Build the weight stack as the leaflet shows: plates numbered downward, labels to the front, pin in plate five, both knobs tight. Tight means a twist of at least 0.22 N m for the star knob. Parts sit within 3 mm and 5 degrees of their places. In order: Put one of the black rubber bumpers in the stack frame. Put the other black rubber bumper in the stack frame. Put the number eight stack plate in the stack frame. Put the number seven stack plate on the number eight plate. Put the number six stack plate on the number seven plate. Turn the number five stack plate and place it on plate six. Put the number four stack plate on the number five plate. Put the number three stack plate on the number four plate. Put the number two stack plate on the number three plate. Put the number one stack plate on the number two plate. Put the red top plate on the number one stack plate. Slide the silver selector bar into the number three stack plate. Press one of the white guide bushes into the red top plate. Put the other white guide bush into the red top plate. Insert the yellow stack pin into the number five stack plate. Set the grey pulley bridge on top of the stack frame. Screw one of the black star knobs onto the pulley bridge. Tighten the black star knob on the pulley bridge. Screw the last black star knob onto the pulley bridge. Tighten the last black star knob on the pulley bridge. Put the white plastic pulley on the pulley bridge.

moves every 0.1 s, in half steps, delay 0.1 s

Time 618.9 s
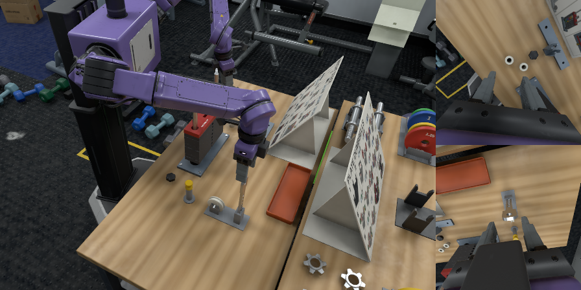C544 R529665398501600499457500410052e446597403 L520679527516599505533500406050e495585596

R500510500
hold
hold
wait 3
R500502500
R500506500
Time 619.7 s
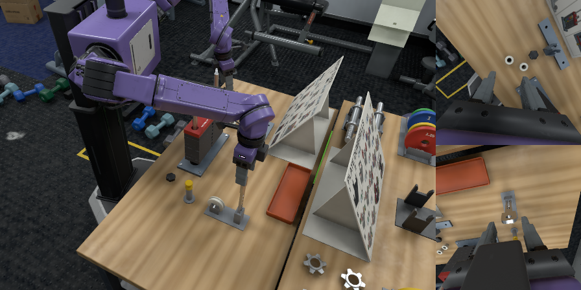C544 R529666397501600499457500410052e446597403 L520679527516599505533500406050e495585596

R499514498
R499520498501502502500e504512495
R499526498
R499530498
R501532497
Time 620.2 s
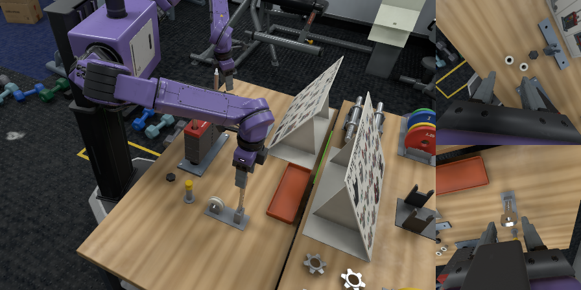C544 R529670397501600500457500410052e447599402 L520679527516598505533500406050e495585596

R500532500
R500530500
R500526500
R500520500
R498512501
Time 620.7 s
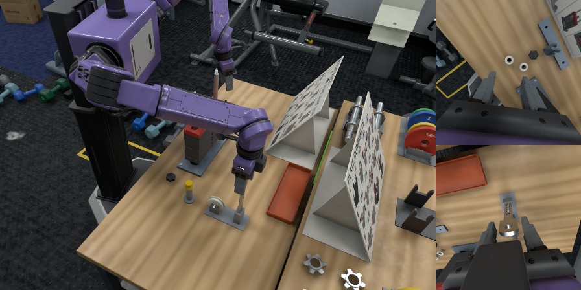C544 R529676397501600499457500410052e448601402 L520679527516599505533500406050e495585596

hold
hold
R500500500
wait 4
R502500499
hold
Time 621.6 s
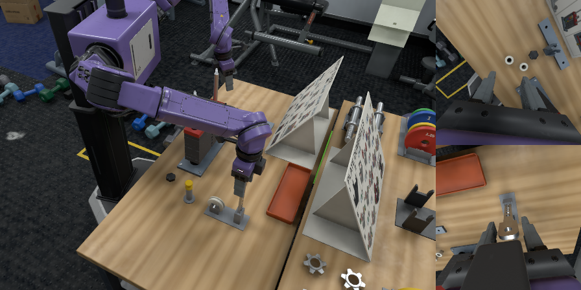C544 R529678397501600500457500410052e448601402 L520679527516599505533500406050e495585596

hold
hold
R498500501500500500460
R498500501500500500460
R500500500500500500462
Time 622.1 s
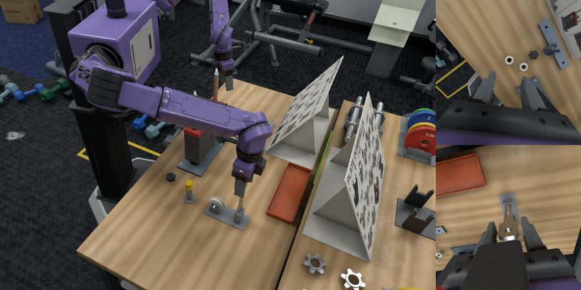C544 R529678397501600500457500410035e448601402 L520679527516599505533500406050e495585596

hold
hold
hold
R500494500
R500488500
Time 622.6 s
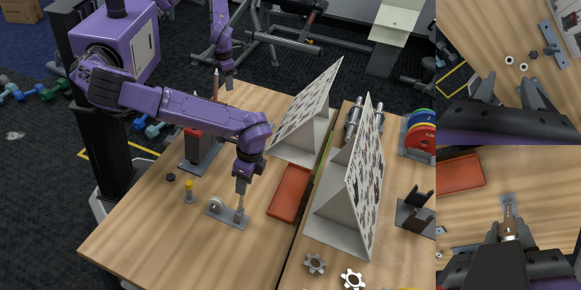C544 R529678397501600500457500410036e448601402 L520679527516599505533500406050e495585596

R500478500
R500468500
R499458503e494490501
R498452501
R499448503
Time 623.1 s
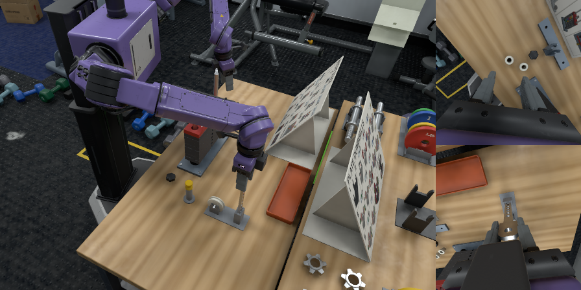C544 R529671397501600500457500410036e447599402 L520679527516599506533500406050e495585596

R499448503
R499446510
R500440521
R498434536e493474511
R497428550
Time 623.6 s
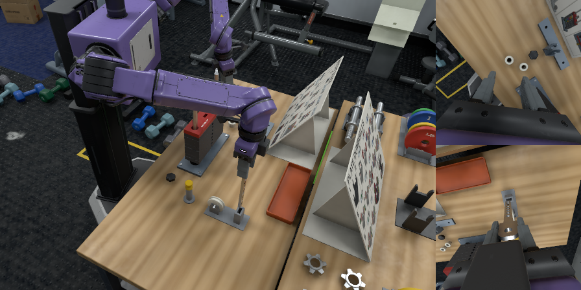C544 R529659400501600500457500410036e445594404 L520679527516599506533500406050e495585596

R494424561
R494424570
R491428577
R489436585e492464526
R484448590
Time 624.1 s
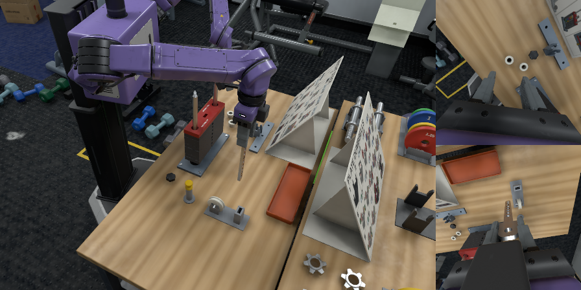C544 R527644413501600499457500410036e444587408 L520679527516599506533500406050e496585596

R481458596
R478466598
R475470602e492470526
R476472603
R476472603
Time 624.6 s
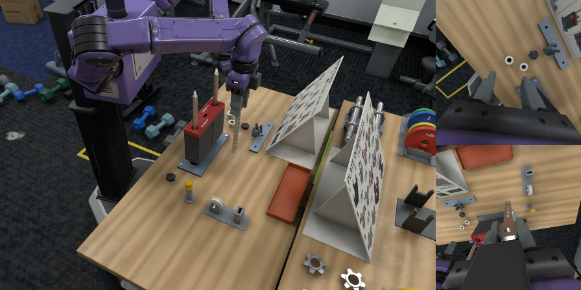C544 R522635437501600499457500410036e441579415 L520679527516599506533500406050e495585596

R476472603
R472474601e495472535
R467478592
R463484584
R458490572
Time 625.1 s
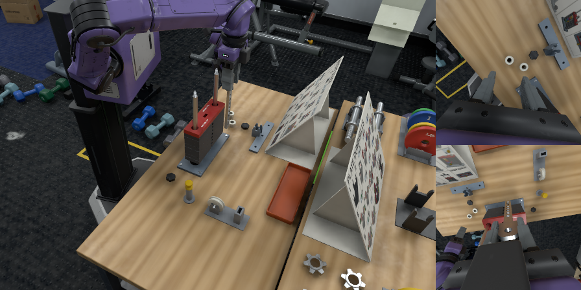C544 R515630458501600499457500410036e439572423 L520679527516599506533500406050e495585596

R455494562e482484513
R453498555e486494499
R455498546500500500500e490502487
R458500535e494510481
R461502529e496514477
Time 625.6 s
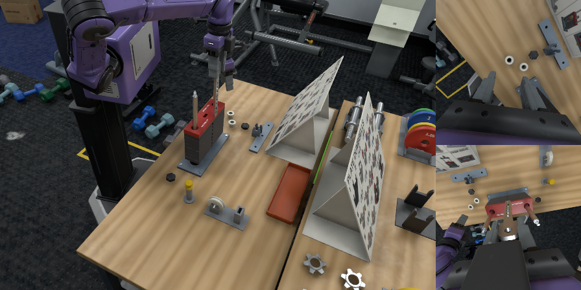C544 R506630470501600499457500410036e436570424 L520679527516599505533500406050e495585596

R466502522
R472500516e497510483
R479500512
R486500508e504512484
hold
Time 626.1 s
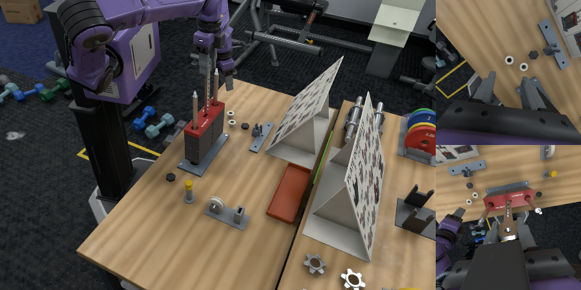C544 R499631474501600499457500410036e436573419 L520679527516599505533500406050e496585596

hold
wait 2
R497498499
R499500498
R499502498
R501504497
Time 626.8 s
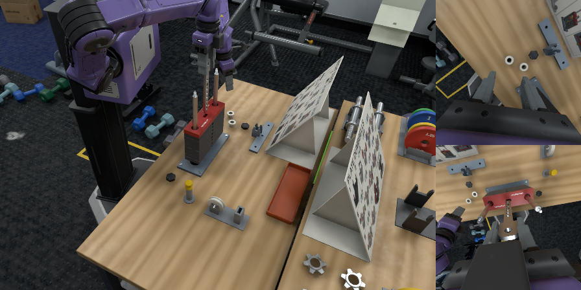C544 R499631474501600499457500410036e436574418 L520679527516599505533500406050e496585596

R501508497500502500500
R500510496
R499514498
R499516498
R498520501
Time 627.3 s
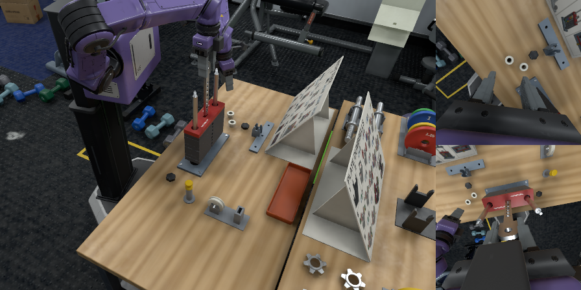C544 R499633473501600499456500410036e436574418 L520679527516599505533500406050e496585596

R499520498
R500520500
R500518500
R500518500
R500518500
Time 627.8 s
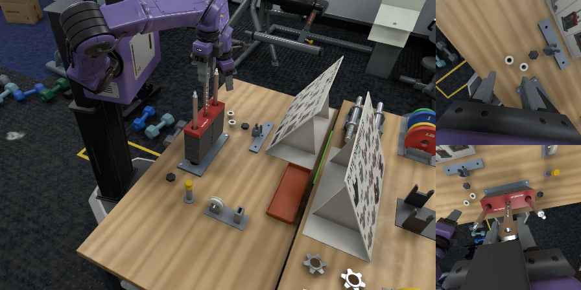C544 R499638473501600499456500410036e437575417 L520679527516599505533500406050e496585596

R500518500
R499516498e506508494
R499510498
R499506498
hold
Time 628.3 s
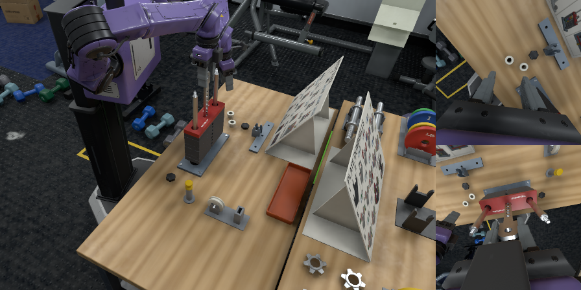C544 R499642473501600500456500410036e438577416 L520679527516599505533500406050e495585596

hold
hold
R500502500
R500506500
R500512500
R499516498
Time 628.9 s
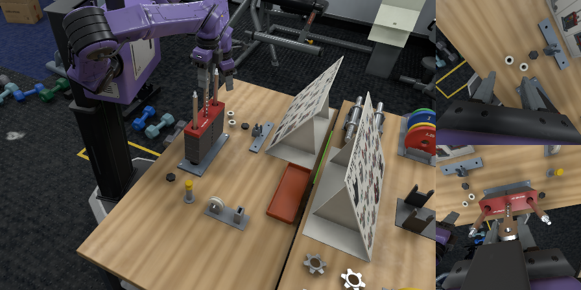C544 R499643473501600500456500410036e439577416 L520679527516599505533500406050e495585596

R499520498
R499524498
R499528498
R499530498
R499530498497500502500e513508499
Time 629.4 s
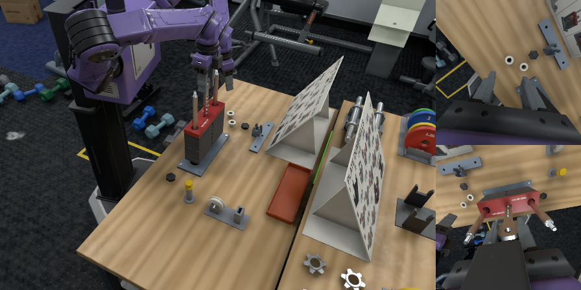C544 R499648473501600500456501410036e440578415 L520679527516599505533500406050e495585596

R497530499
R497528499
R497528499
R499526498
R499524498
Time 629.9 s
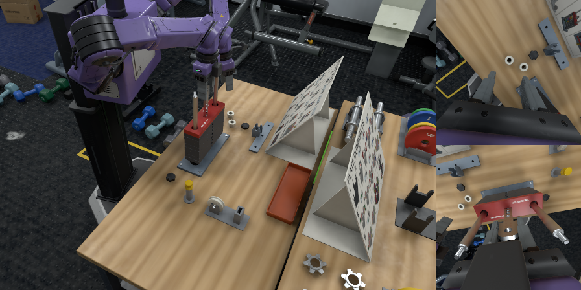C544 R499654473501600500456500410036e442580414 L520679527516599505533500406050e495585596

R499518498
R498512497
R498506497
hold
hold
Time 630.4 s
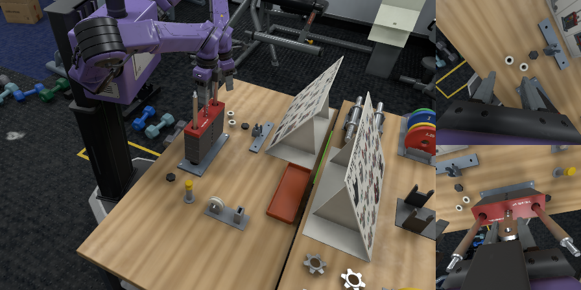C544 R499658473501600500456500410036e443581414 L520679527516599505533500406050e495585596

hold
R499502498
R499506498
R497512499
R496516498
R498522497e512506500
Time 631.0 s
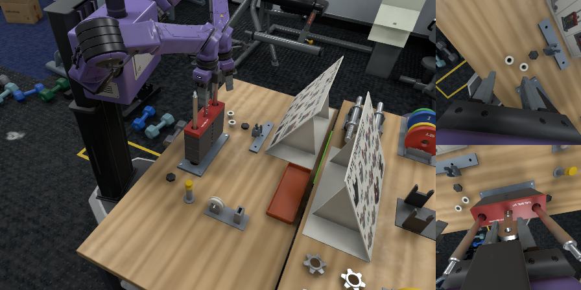C544 R499660473501600500456500410036e444581414 L520679527516599505533500406050e495585596

R498526497
R498530497
R498530497
R498528497494500501500
R498528497
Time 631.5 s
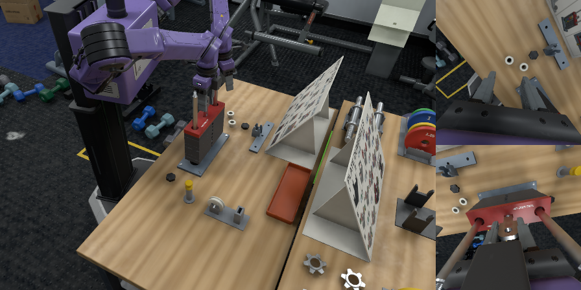C544 R499667473501600500456500410036e446583414 L520679527516599505533500406050e495585596

R498526497e516508504
R498526497
R497522495
R497520495
R497514495
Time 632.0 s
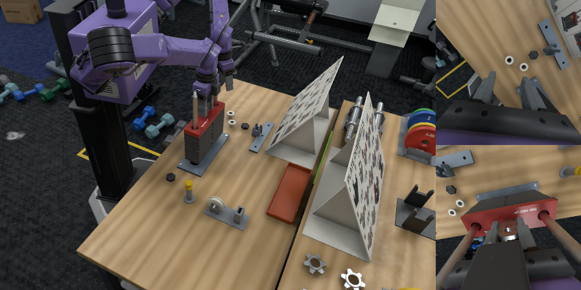C544 R499672473501600499456500410036e449585414 L520679527516599505533500406050e495585596

R497510495
R497508495
hold
hold
hold
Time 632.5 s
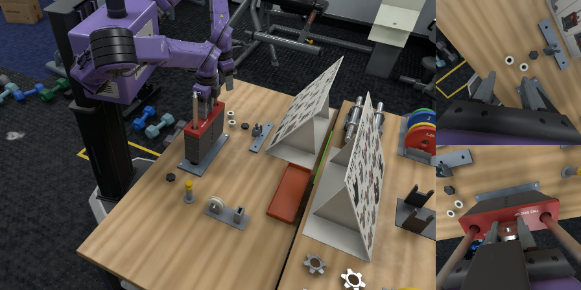C544 R499673473501600499456500410036e449585414 L520679527516599505533500406050e495585596

R497504495497500502514
hold
R499502498
hold
R501498502
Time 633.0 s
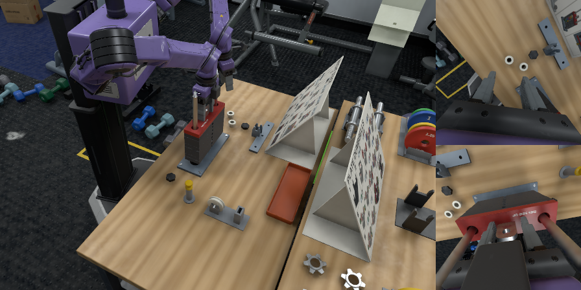C544 R499674473501600498456498410050e450585415 L520679527516598506533500406050e495585596

hold
hold
hold
R500492500
R501482502
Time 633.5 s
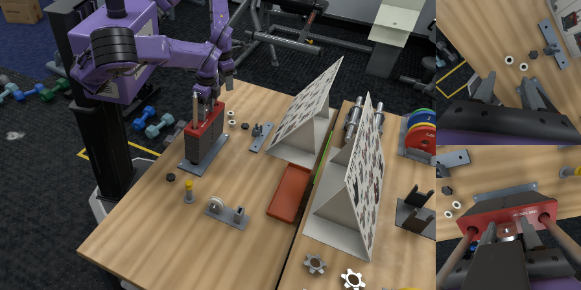C544 R499674473500600498456498410050e450585415 L520679527516599506533500406050e495585596

R501466502
R500454500503500501500
R503438498
R510428494502498499500e475490493
R523422487502498499500
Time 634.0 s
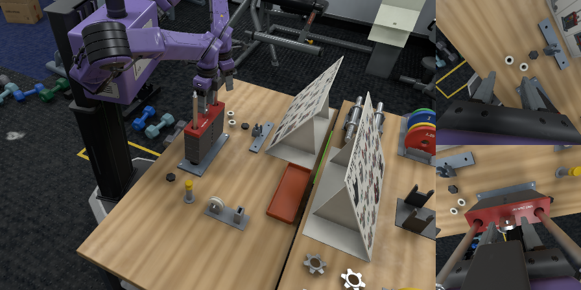C544 R500663472501600499456499410050e445582414 L520679527516599505533500406050e495585596

R534422478
R542424469
R545430463502496499500
R540446457501490495500e489508485
R530464451504484491500
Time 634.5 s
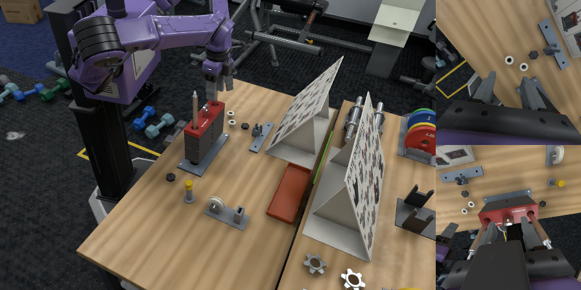C544 R509646466502600501459501409050e442581414 L520679527516599505533500406050e495585596

R516488447505478485500
R503504445506472483500
R493514444506468478500
R489518444508466477500
R489520444508466477500
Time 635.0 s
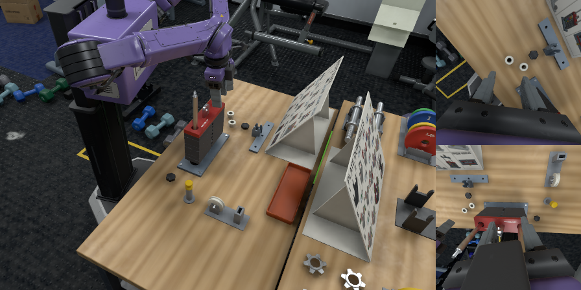C544 R510646454515599508480511403050e433591401 L520679527516599505533500406050e495585596

R490520446509466479500
R490520446509464479500
R490520446509464479500
R490520446509466479500
R488522447509466479500
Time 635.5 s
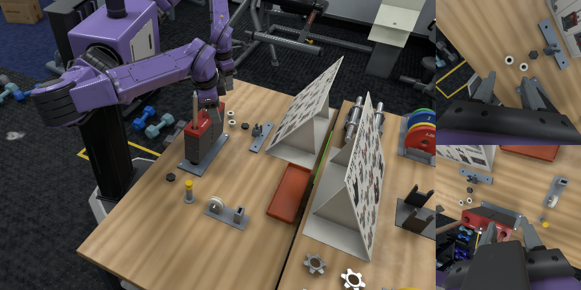C544 R508651443526594519507518402050e422605392 L520679527516599505533500406050e495585596

R487524450509466479500
R485528453509466479500
R483534462508466477500
R480538470508466477492
R480544477509464479500
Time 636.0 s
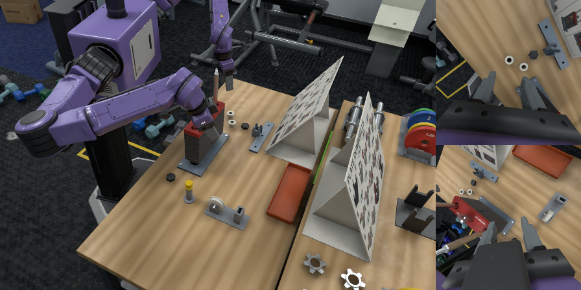C544 R504658431536586536539521410043e407628388 L520679527516599505533500406050e495585596

R479546480509464479500
R480546481509464479500
R478548482509466479500
R477548483509466479500e466540513
R477548483510466478500
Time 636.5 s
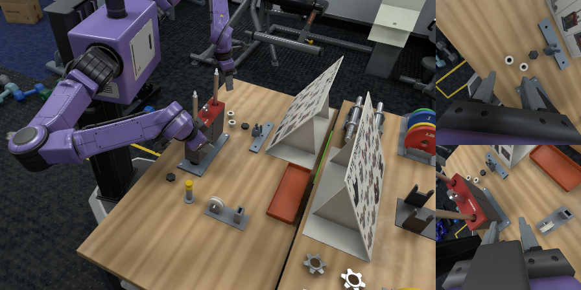C544 R500667427537578551562519424042e399638390 L520679527516599505533500406050e495585596

R477546481510464478500
R477546481509464479500
R475548480509464479500
R473548481509466479500
R474546483509466479500e496522509
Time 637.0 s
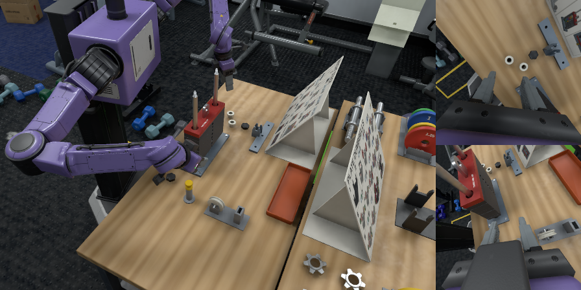C544 R494679423533566567585511448042e393646392 L520679527516599505533500406050e495585597

R474546483509466479500
R477542483510468481500
R479540484507472484500
R487528489505480488500
R492518493502486492500
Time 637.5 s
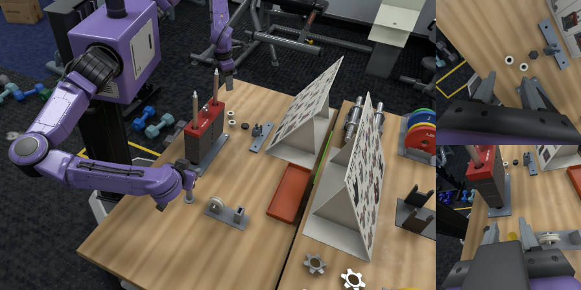C544 R489687419525558578595502468042e394648393 L520679527516599506533500406050e496585596

R495508496
hold
hold
R500502500500500500500
hold
hold
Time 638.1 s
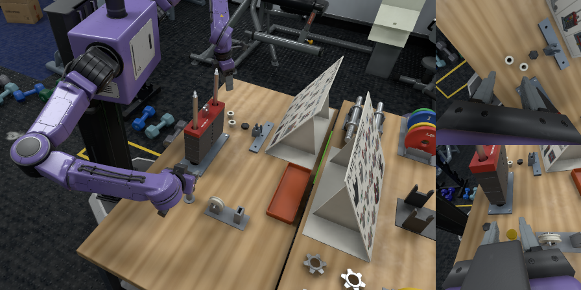C544 R488689418523557579596499473042e395648393 L520679527516598505533500406050e495585596

R501498502 L501500502
R508498502500498500500 L505500504 B498500498
R515498503 L509500504500498500500 B495500494
R520500502 L514500504 B493500491
R519500501 L514498501 B493500490
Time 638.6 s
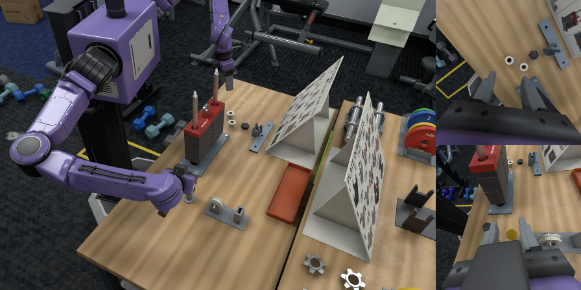C544 R488689418523557579596500473042e395647392 L520679527516599505533500405050e495585596

R516500500500500500500 L513498502 B494500492
R514500501500498500500 L507500505500498500500
R513500506 L503502510
R514500508500496500500 L502500512500496500500
R511500507 L501500511
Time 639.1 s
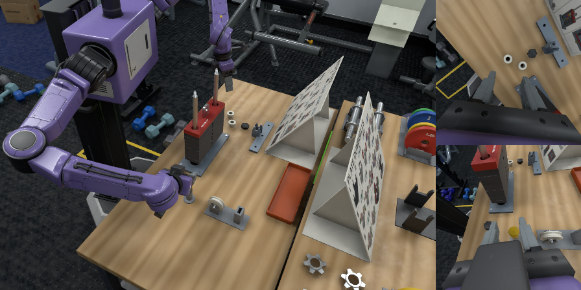C544 R487689417524557579596499472042e394641391 L520679525516598505532500405050e495585595

hold
hold
hold
hold
hold
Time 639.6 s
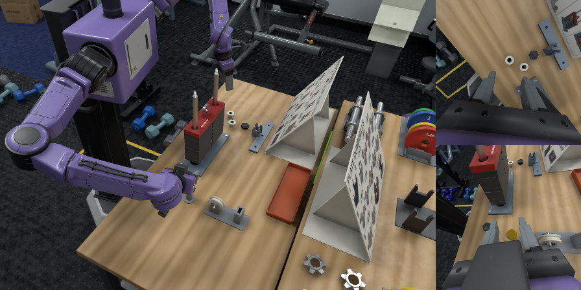C544 R489689418523556579596500473042e396638390 L520679527516598506533500406050e494585596

Re503488498
Re505478497
hold
Re505482497
hold
hold
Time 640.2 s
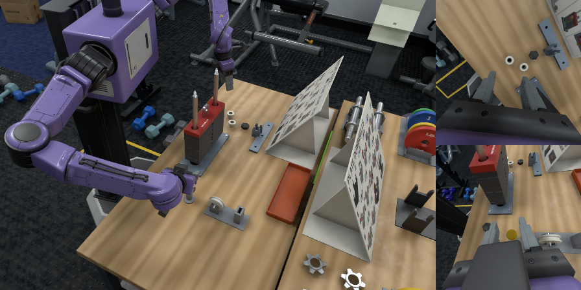C544 R489689418523556579596500473042e397635389 L520679527516599506533500406050e495585596

Re503490498
Le497506502
Re503490498
Le498506504
Re505482497
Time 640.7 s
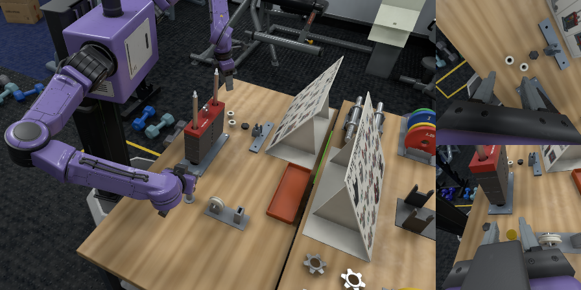C544 R489689418523556579596500473042e398633389 L520678527516598506533500406050e495584596

Le497506502
Re503484498
Le497506502
Re505482497
Le498508504
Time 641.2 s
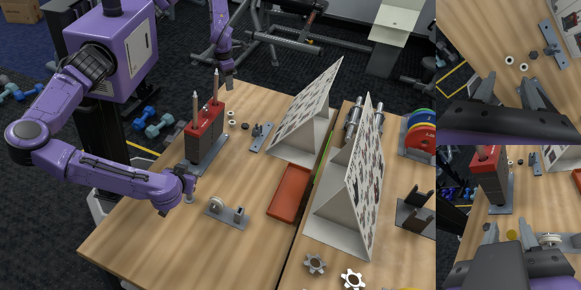C544 R489689418523556579596500473042e398633389 L520678527516598506533500406050e495584596

Re505484497
Le498506504
Re503486498
Le497506502
Re503488498
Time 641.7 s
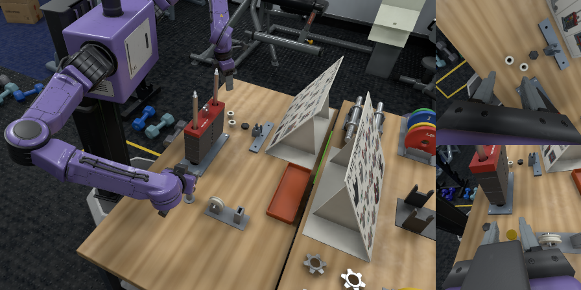C544 R488689418523556579596500473042e398632389 L520678527516599506533500406050e495584596

Le497506502
hold
hold
R503498501 L501498502
R505500501 L504500502 B498500498
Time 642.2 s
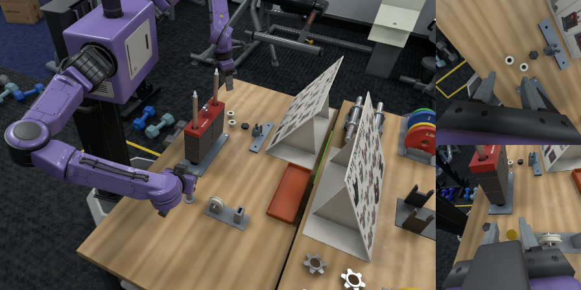C544 R489689418523557579596500473042e397634389 L520679527516598506533500406050e494585596

R513500502500498500500 L508500502 B496500495
R519500501 L513500502500498500500 B494500492
R525498500500498500500 L516500504 B492500489
R532500500500498500500 L522500506500496500500 B490500486
R539500503500496500500 L526500508500496500500 B488500484
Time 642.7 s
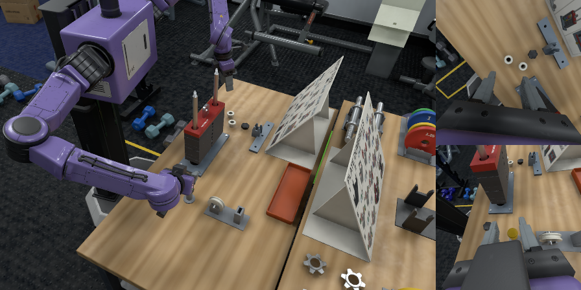C544 R487689418523556579596500472042e397629389 L520679526516599505532500405050e494586595

R548500507500496500500 L529498511500494500500 B486500483
R556498509500494500500 L532500516500494500500 B485500482
R562498511500494500500 L534498520500492500500 B485500481
R567500512499492498500 L536500523500492500500 B484500480
R570500513499492498500 L538500522500492500500 B484500479
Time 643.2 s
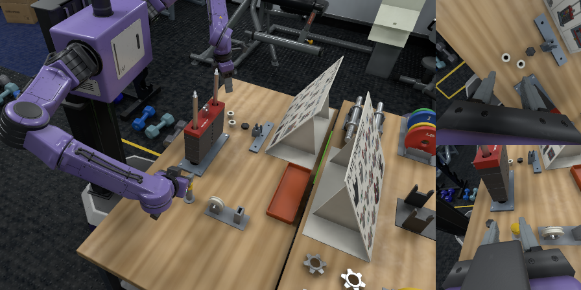C544 R484689416525556579595500470042e398620391 L520679523516599505530500405050e492587593

R570500513499492498500 L536500523499492498500 B484500479
R570500513500492500500 L537500525499492498500 B484500480
R569500516500492500500 L535500526500490500500 B484500481
R567498517500492500500 L534500527500490500500e504510519 B486500481
R563500517500492500500 L531500526500492500500 B487500483
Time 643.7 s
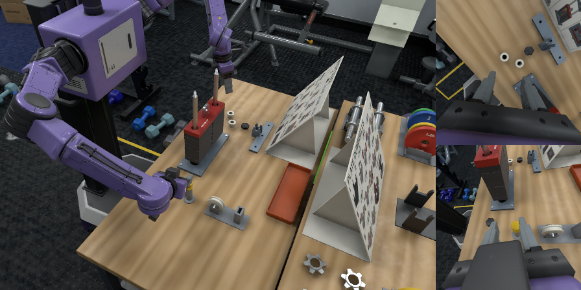C544 R484689415525556579595500470042e400619397 L520679522516599505529499404050e489589592

R560502516500494500500 L528500525502492499500 B488500485
R556500517500494500500 L525500527502492499500 B490500488
R547498517499494498500 L519500526500492500500 B492500490
R538500515499494498500 L516500523500494500500 B494500493
R531500514500496500500 L511500519500496500500 B496500496
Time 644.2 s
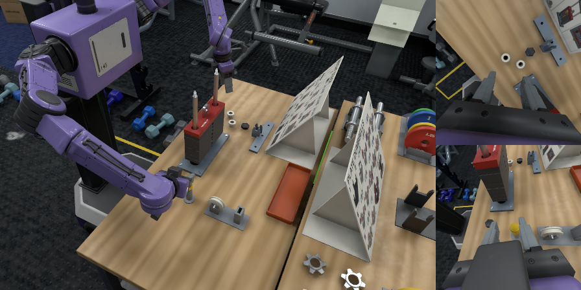C544 R485689416524556579596500471042e403622403 L520678523517598505531500405050e487590593

R523500512500496500500 L507500517500496500500
R516500512 L503500514
R512500509 L502500512
L500500509500498500500
hold
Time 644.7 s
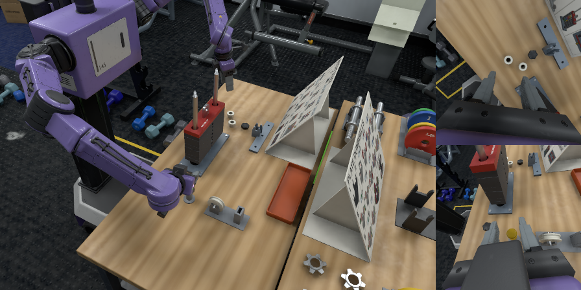C544 R489689418523556579596500473042e407623406 L521679526516599505533500405050e486590596

L498500501
R500500500500498500500
hold
hold
hold
